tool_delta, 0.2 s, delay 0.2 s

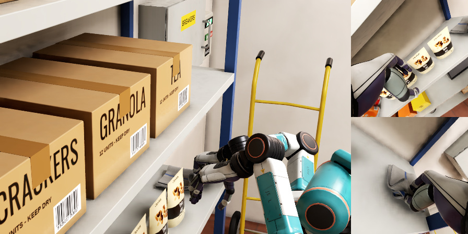R 110 850 1645, -19 97 17, -72 -25 64, 2, tips 16 42 120, 21 60 122, 3 58 123, -13 51 119, -28 52 107. L 109 677 1197, -14 99 6, 91 15 -40, 49, tips 15 -16 122, 21 -79 123, 4 -80 123, -12 -80 119, -28 -81 106. Camera 1804, 1 35 94, 100 -3 0

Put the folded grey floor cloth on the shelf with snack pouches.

R495489506507500501498t505534477i498472488m502485492r500500500l500500500 L500500500500500500499t500500500i500500500r500500500l500500500
